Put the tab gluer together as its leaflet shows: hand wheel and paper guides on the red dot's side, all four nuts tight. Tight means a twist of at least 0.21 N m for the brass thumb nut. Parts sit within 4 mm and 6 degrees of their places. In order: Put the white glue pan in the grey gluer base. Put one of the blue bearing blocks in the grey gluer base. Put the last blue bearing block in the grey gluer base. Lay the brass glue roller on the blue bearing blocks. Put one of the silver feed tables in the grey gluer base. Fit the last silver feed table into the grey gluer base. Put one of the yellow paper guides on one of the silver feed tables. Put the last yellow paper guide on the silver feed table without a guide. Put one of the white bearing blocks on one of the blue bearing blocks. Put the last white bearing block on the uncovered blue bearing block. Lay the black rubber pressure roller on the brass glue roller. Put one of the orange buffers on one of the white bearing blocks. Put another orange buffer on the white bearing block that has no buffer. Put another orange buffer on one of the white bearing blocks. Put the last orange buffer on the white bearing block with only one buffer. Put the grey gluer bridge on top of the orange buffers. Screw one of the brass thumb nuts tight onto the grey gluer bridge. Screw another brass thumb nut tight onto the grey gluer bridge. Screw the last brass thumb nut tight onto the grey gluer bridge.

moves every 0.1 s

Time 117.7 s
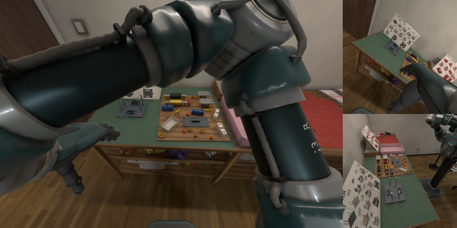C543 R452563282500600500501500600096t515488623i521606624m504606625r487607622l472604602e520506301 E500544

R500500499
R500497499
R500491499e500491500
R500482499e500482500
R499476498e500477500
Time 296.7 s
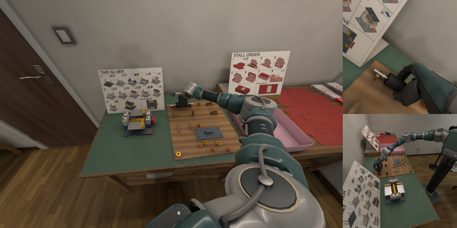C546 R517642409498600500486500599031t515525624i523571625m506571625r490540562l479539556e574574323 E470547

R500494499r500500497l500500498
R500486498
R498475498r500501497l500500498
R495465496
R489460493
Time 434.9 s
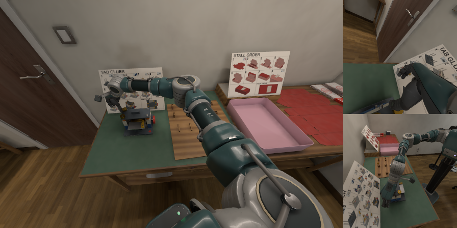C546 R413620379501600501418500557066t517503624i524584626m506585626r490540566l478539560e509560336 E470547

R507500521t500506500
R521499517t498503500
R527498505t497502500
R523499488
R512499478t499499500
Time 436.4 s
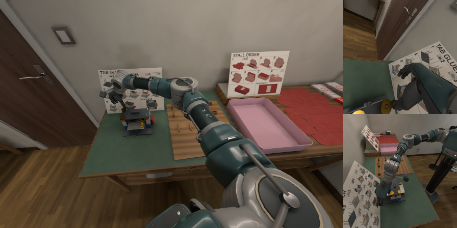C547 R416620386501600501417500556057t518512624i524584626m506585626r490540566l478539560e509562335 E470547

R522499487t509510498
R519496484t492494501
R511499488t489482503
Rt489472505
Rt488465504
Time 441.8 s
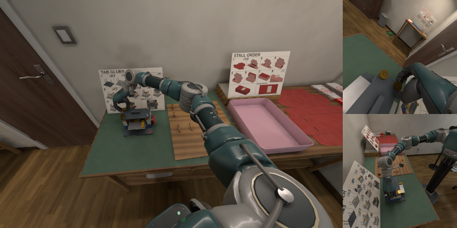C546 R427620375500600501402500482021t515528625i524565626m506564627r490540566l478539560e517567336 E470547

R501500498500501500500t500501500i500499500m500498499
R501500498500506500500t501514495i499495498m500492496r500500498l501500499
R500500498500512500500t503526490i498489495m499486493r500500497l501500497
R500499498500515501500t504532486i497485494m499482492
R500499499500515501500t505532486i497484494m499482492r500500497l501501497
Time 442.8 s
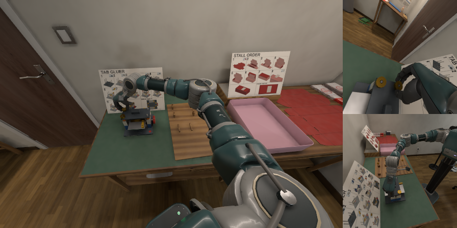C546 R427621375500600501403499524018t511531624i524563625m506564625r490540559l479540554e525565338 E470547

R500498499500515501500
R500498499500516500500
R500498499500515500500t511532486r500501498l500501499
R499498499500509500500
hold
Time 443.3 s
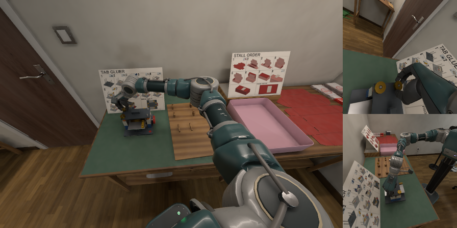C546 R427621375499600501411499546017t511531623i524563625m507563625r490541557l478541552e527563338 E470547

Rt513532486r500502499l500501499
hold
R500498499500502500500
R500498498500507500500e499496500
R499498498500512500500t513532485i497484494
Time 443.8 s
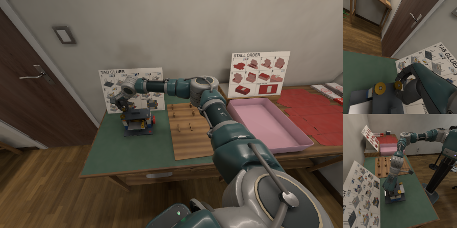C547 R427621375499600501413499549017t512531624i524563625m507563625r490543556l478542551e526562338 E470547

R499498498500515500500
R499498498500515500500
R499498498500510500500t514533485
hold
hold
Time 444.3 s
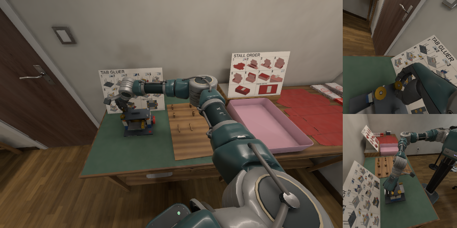C547 R427621375499600501424499565017t511531623i524563625m507563625r490543556l478542551e525561338 E470547

R499498498500507500500t516533485
R499498497500513500500e493496500
R499498497500515500500
R498498497500514500500
R498498497500509500500
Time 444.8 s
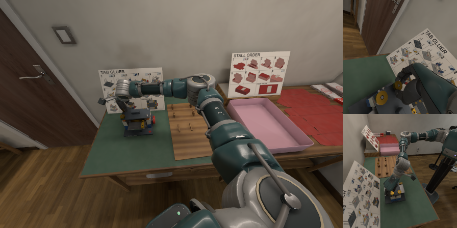C547 R427621375499600501438498578017t511530623i524562625m507563625r490543556l478542551e523560338 E470547

Rt518533485i497484494
hold
hold
R498498497500507500500t519534484
R498498497500513500500
R498499497500515500500
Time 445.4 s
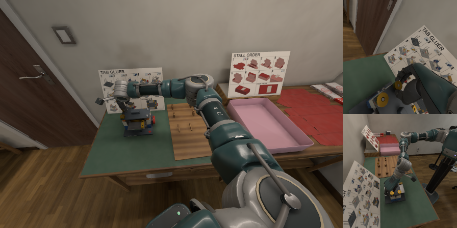C547 R427621375499600502445498584017t511530623i525562625m507563625r490543556l478542551e521560337 E470547

R498499497500514500500i496483493
R498498497500510500500
hold
hold
R498499497500507500500
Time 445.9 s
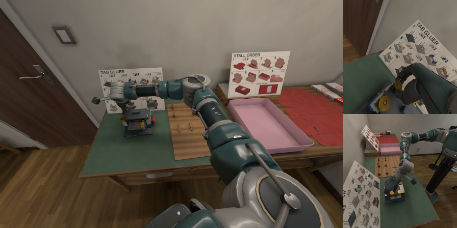C547 R427621375499600502456498590017t511530623i524562625m507563625r490543556l478542551e519561337 E470547

R498499497499512500500
R498499497499514500500
R498499497500514500500e486497498
R498499497500510500500
hold
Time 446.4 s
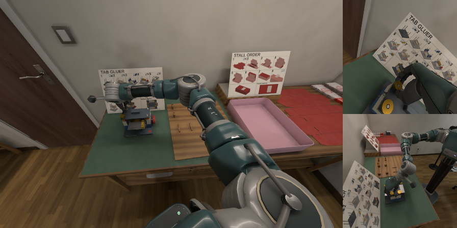C547 R427620375499600502474498597017t509531623i524562625m507564625r490543556l478542551e515559337 E470547

hold
R498499497500506500500
R498499497500510500500
R497499497499511500500
R497499497499510500500
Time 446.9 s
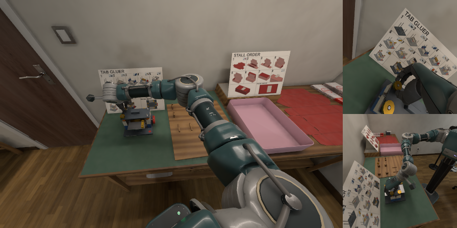C547 R427620375500600502484498599016t509531623i524563625m506562624r490543556l478542551e512560336 E470547

R497499497500507500500i496481492m499485493
R498499497500504500500
Rt512533484i496483493
hold
R500499497t499518493i498488496m501487495
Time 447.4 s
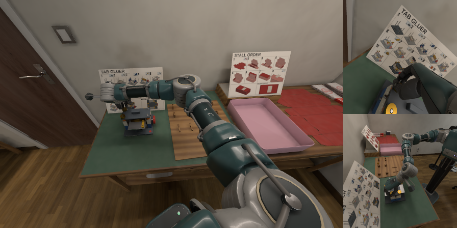C547 R427620376499600502490498600000t531556613i522558623m505559624r490543556l478542551e511560335 E470547

Rt495486508i501499500m500499500
Rt494477510i501504501m500505501
Rt494478508i501504500m500505500
Rt495480507i501504500m500503500
Rt496487504i501503500m500501500
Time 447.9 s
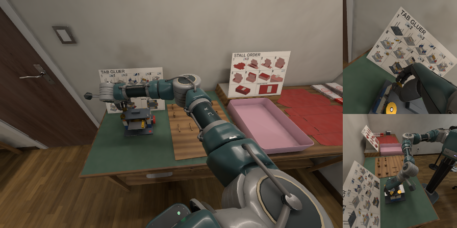C546 R426619375499600502491498600012t528538621i524564624m505567625r490543556l478542551e511560336 E470547

Rt495486503i500506501m500504500r500499501l500499501
Rt493485502i500513501m501510500r500499502
Rt493489501i500511500m501510499r500498506l501498505
Rt494494500i500505500m501505500r500499504l501499503
Rt496498500m501500500l501499505
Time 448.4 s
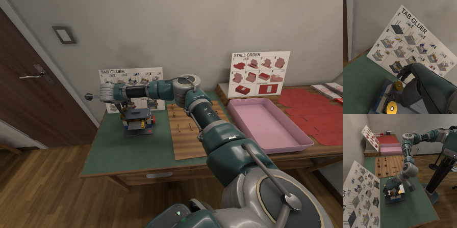C546 R426620375499600501491499600042t518519624i524576625m506576625r490541561l478540555e511560336 E470547

Ri500499500r500498503l500499504
Rr500498504l500499504
R501499498t499500500
R501499498500497500500r500500502
R501499499500482500500r500501501
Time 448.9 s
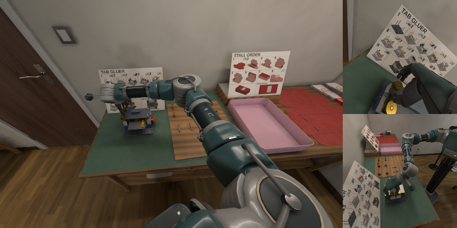C546 R427620375499600501489499599042t515518624i524575625m506575625r490539565l478539559e512560336 E470547

R501499499501465499500r500501501
R502499499501457499500e531498505
R501499499501456500500
R499498499500458500500
R499500499500461500500e510501501
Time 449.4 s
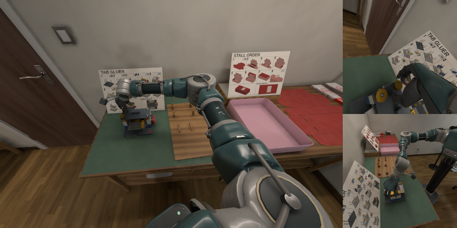C546 R427621375501600501427500568042t515518624i524575625m506575625r490540566l478539559e524560338 E470547

R499499500501463501500
R500498500501464501500
R501499499500467500500
R500500498500479500500
hold
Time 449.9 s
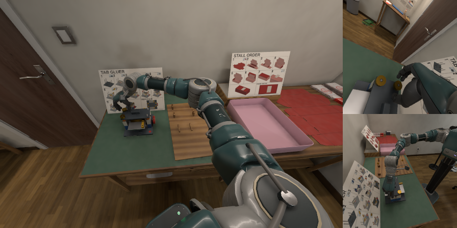C546 R427620375500600501402499519042t515518624i524575625m506575625r490540566l478539559e524564337 E470547

hold
hold
hold
R499499499t500503500i500497500m500497500
R499498498t500509500i500492500m500491500
Rt500512500i500489500m500488500
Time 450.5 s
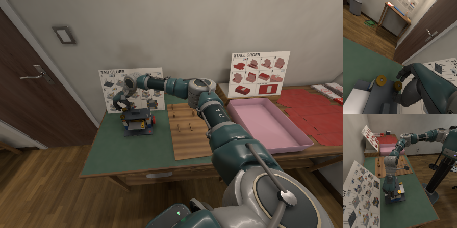C546 R427620375499600501401499516035t515522624i524572625m506572625r490540566l478539559e524564337 E470547

Rt500511500i500489500m500488500
Rt500502500i500497500m500499500
R500500499500501500500t501511496i499497498m500495497r500500499l501501499
R500500498500506500500t502524491i498492497m499489494r500500497l501501497
R499499498500512500500t503527489i498489496m499487494e502491501
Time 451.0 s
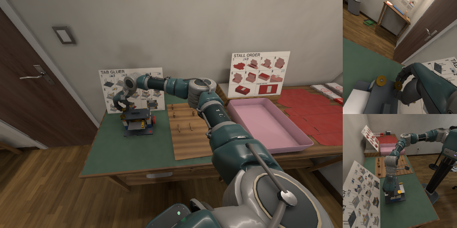C546 R427621375499600501402499520020t516530624i524564624m506565625r490540564l479539558e525564338 E470547

R499498498500515501500t502520493i499492498m500490496r500500497l501500497
R499498499500516501500t502522492i499491497m500488495r500500497
R499498499500515500500t503525491i498490497m500486494r500500497l500500498
R500498499500515500500t505528489i498489496m499484493r500500497l500500498
R500498500500516500500t507531487i498488496m498482492r500500497l500500498
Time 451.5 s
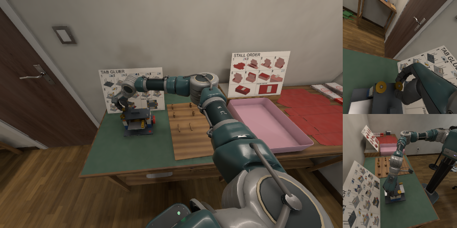C546 R427620375499600501411499545018t512530623i523561624m507565625r491540560l479540554e526559338 E470547

R500498500500516500500m498482492l500501498
R500498500500516500500t509532487r499501498l500501498
R501498501501515500500i498491497
R501499501501510500500t512532486m499481491r500501499l500501499
hold
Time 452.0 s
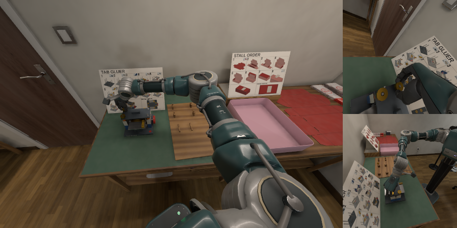C546 R426620375499600502424498565017t509531623i524559624m506566625r490541557l479541552e525558338 E470547

Rt514532486r500502499l500501499
hold
R502499501500502499500
R502499501500506499500
R501499501500510500500e494497500
R501499501500513500500t513531486i497489495
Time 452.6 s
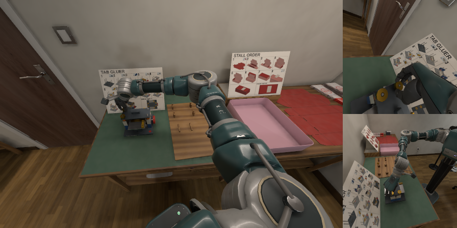C546 R427620375499600501429498571016t511532623i524560624m504565625r490542556l478542551e524557338 E470547

R502499501500513500500
hold
R502499502500504499500
hold
hold
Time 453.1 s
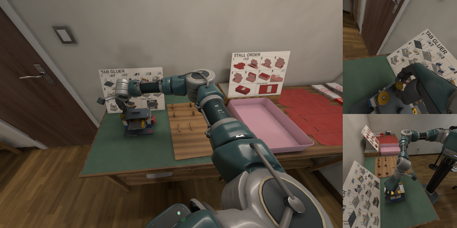C546 R427620375499600501437499578016t511531623i525560624m505566625r490542556l478542551e523556338 E470547

Rt512524491i498492498m501485494
Rt504508498i499497499m501495498
Rt500499500i500501500m499500500
R502499501t500499500m499501500
Rt501499500i499502500m499502500
Rt501499500i499502500m500503500
Rt501494500i499506500m500505500r500499501l500499501
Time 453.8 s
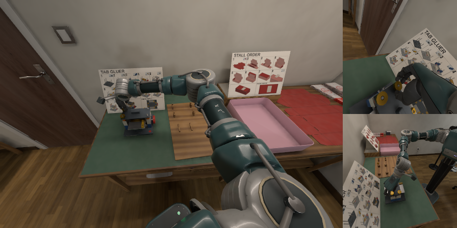C546 R427620375499600501438498578023t510528623i525564625m504568625r490542556l478542551e523556338 E470547

Rt503488500i500512500m501509500r500497503
R500500498500500500500t503491501i499513501m502506500r500498506l501498505
Rt503495501i499506501l501499504
R499498498m501500500r500500503l501498504
R500489498i500498500r500500502l501499503
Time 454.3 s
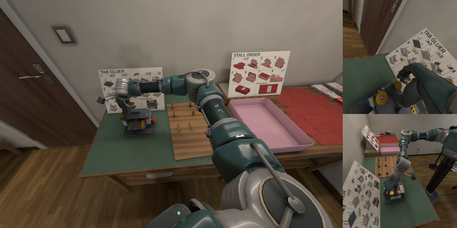C546 R427619375499600501438499579043t514518624i524576625m506576625r490540562l479539556e523556338 E470547

R503479499r500500502
R517478504500503500500r500500502l500500502
R533484509500506500500r500500502e528490501
R545491514500507500500r500500502l500500501e537491500
R550495517500508500500l500500501
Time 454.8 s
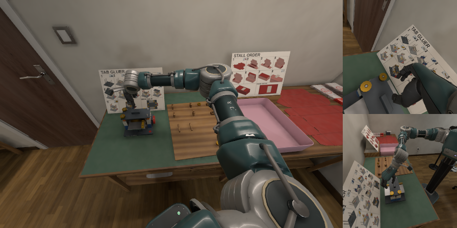C546 R442611380499600502445498583043t514518625i524575625m506576625r490540566l479539559e534552338 E470547

R552500517500508500500
R552501516500508499500t501501500
R552503516500508499500
R551503516499508500500e535499491
R552504516499508500500
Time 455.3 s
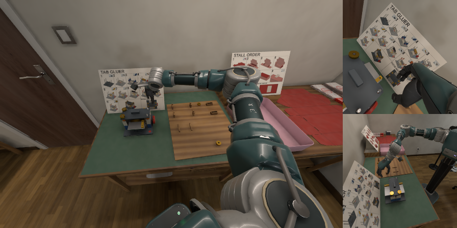C546 R469612389499600501458499591042t515518625i524575625m506576625r490540566l479539559e554552335 E470547

R552504516500509500500
R552505515500509499500
R551505515500508499500
R552506516500508500500e527502487
R552507516500508500500e525501487
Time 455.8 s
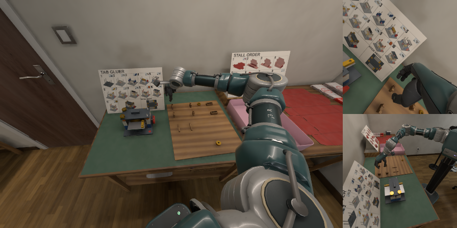C546 R497616398499600501473499596042t515518625i524575625m506576625r490540566l479539559e571554328 E470547

R552507515500508500500e522501488
R551508515500508499500e519502488
R551508516500509499500
R551509515500509500500
R551511515500508500500
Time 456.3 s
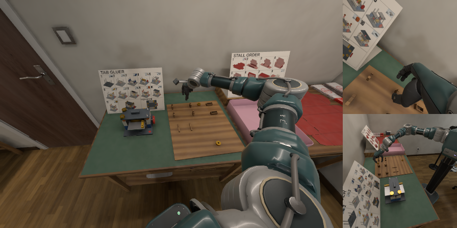C546 R522621406500600500486500599042t515518625i524575625m506576625r490540566l479539559e581555322 E470547

R551512515500508500500
R549513515500508500500
R547515514500508500500
R541517512500507499500
R532518510501506499500e498502501
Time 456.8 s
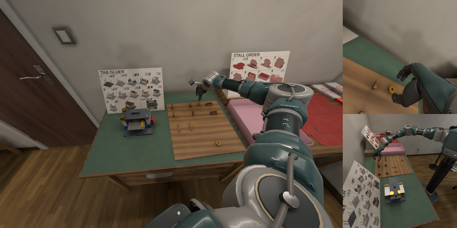C546 R547629414500600499500501600042t515518625i524575625m506576625r490540566l479539559e585557318 E470547

R519519505501504500500
R509517502
R503511499500501500500
hold
R499499498
hold
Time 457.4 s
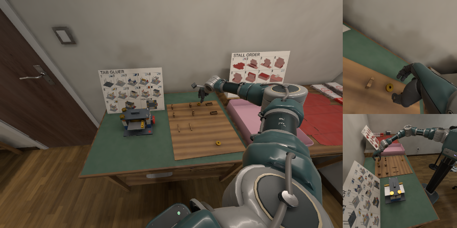C546 R553636416500600500504500600042t515518625i524575625m506576625r490540566l479539559e583559319 E470547

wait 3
R499499498
hold
hold
R499499498
hold
R499500498t500501500
R498505498t500505499i500498500m500497499r500500499
R496510498500500499500t500501500m500498500r499500500
R496513499i500499500
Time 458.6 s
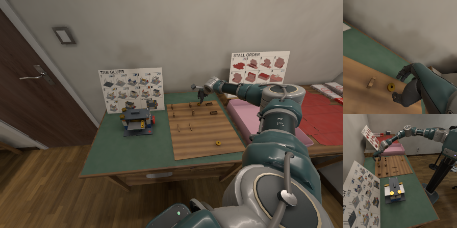C546 R552638415500600500504500600037t515521624i524574625m506574625r490540566l479539559e582559320 E470547

R496513499r500500501
R497515498
R498516498
R500513499
R500508498
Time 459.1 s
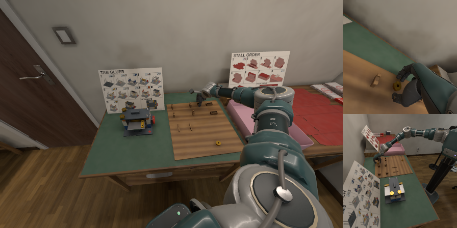C546 R551646416501600500504500600039t515520625i524574625m506574625r490540566l479539559e580562322 E470547

hold
R499500498
hold
hold
Rt500503500i500497500m500497500
Rt500506500i500495500m500495500
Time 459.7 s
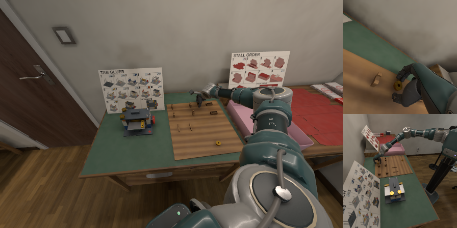C546 R551647416501600500504500600039t515520625i524574625m506573625r490540566l479539559e579563322 E470547

Ri500495500m500495500
Rt500505500i500495500m500495500
Rt500505500i500495500m500495500
Rt500503499i500498499m500498499
Rt501513496i499494498m500493497r500501498l500501498
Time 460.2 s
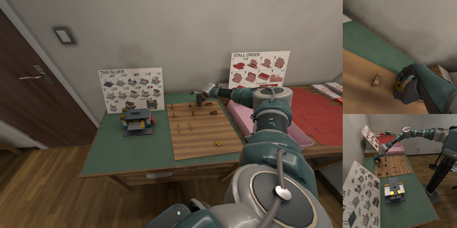C546 R551647416501600500504500600023t515528625i524565625m506566626r490540566l479539559e579563322 E470547

Rt501518495i499492498m500491497r500500497l501500497
Rt502520493i498490497m500490496r500500497l501501497
Rt502521493m500489496r500500497l501501497
R499497498t501519494r500500497
R499491498t501517495i499491498r500500497l500500498
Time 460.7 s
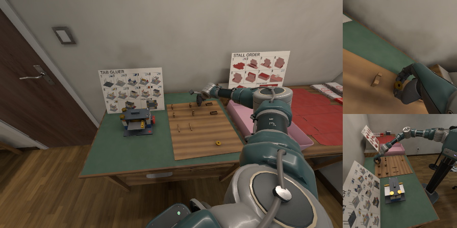C546 R551647416501600500504500600019t516531624i523564625m506565625r490540562l479540555e579563322 E470547

R499482498t501516495i499492498m500491497r500500497l500500498
R497472497501498500500t500514496i499494499m500492498l500500498
R492465495501496500500t500512497i499495499m500494498r500501497l500501498
R481463490500494500500t500510497i499496499l500501498
R469465485499492500500t500508498i500496499m499495498
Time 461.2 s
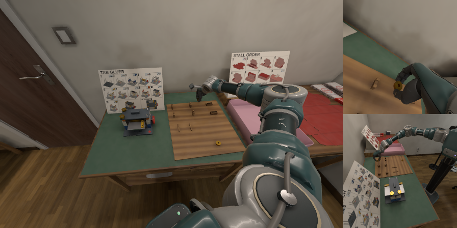C546 R547633414501600501499499600019t515530624i523564625m507565625r490541557l479541552e584558319 E470547

R460469482500491500500t500507498i500497499r499501499l500501499e501490501
R456474481500491500500t500506498i500498499m500496498
R454478480500490500500t500506499r500502499
R453481480499490500500
R453482480499491500500t501511497i499496499m500494498r500501500
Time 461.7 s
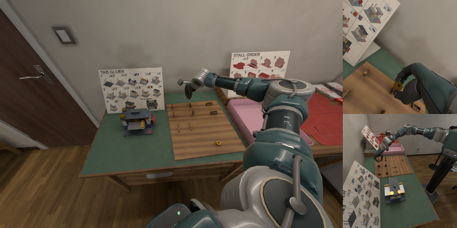C546 R527621406501600501484500599020t515529624i524564625m506565625r490542556l478542551e583555320 E470547

R452483479500491500500t501512497
R452485479500490500500i499495499e487495510
R451486479500490501500t501510497r500500499e483494511
R451488479500490500500e482494511
R451490479500491500500t501509498i499496499e479497513
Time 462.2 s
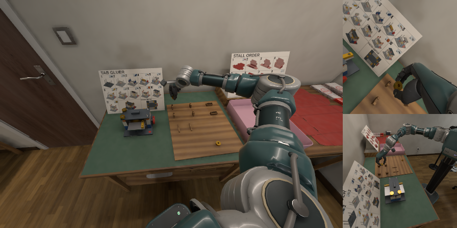C546 R499613395501600500465500594020t515530624i524564625m506565625r490543556l478542551e575553325 E470547

R450490479500491500500e477498513
R451492478499490501500e475497513
R452494478500490501500t500509498i500496499m500495499e475498512
R454497479500491500500t500508498i500497499e472497512
R459500481500492500500e475500510
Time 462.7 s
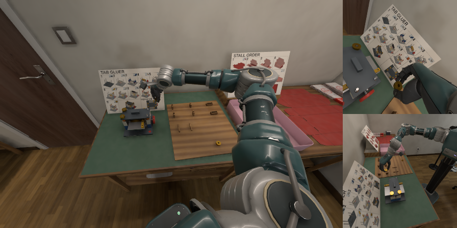C546 R476610386500600500451500587020t515529624i524564625m506565625r490543556l478542551e562551332 E470547

R466504485500494500500t500507498m499496498
R478510490500496501500t500506499i499498500r500500501l500500501
R489513494500497501500t500505499m500496499
R496509497t500506498r500500501
Rl501499501
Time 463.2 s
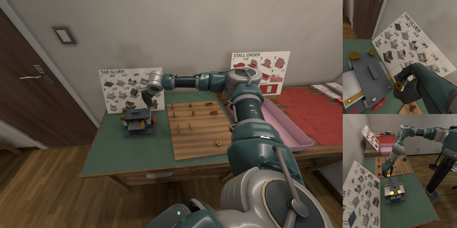C546 R464614380500600500443500582020t515529624i523564625m506565626r490543557l478542552e556553335 E470547

Rt500505499i500498499m500497499r500500501
R500499498r500499501
Rt500506499m500496498l500500501
hold
hold
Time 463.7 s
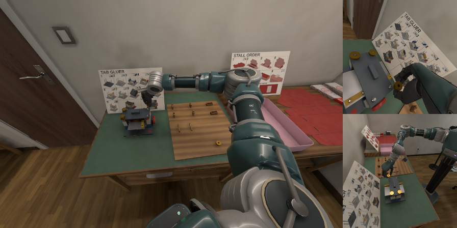C546 R463614380500600500443500582020t515529624i524564625m506565625r490542558l478541553e555553335 E470547

R497500495501500499500t500507499r500501499l500500499
R494500492502500499500t500508498i500497499
R494501492
R496502494t500507498
R498502496501500500500t500506499
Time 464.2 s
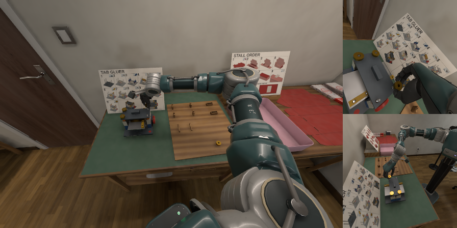C546 R461615378500600502443499582020t515529624i524563625m506565625r490543557l478541552e554553335 E470547

R499501498
R500501498
R500502498
R500503499i499498500
R500503499t500506498i499499500
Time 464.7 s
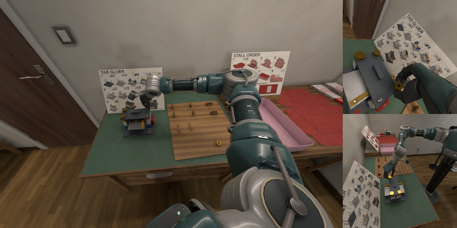C546 R461617378500600502443498582020t515529625i524563625m506565625r490543557l478541552e554554335 E470547

R500504499t500505499r500500501l501500501
R500504498t500504499m500497500r500499501
R499503498t500505499
R499502498m500497499l500500501
Rr499500501
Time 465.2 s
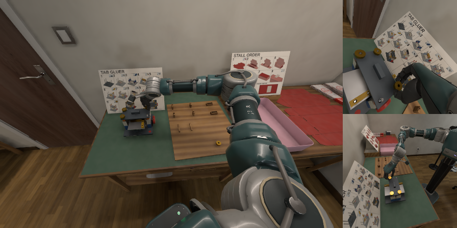C546 R461619378500600502443498582021t515529625i524564625m506565626r490542558l479541553e554555335 E470547

Rt500504499
Rt500503499i500499500m500497499r500500501l500499501
Rr500500501
hold
Rt501505499i500498499m500496498
Ri500497499
Rr500500499l501501499
R499499500i499498500m500497499
R493500508499500499500t500501500i500499500m500499500l500499500
R486501515t500499500i500501500m500501500r500500501l500499501e480500505
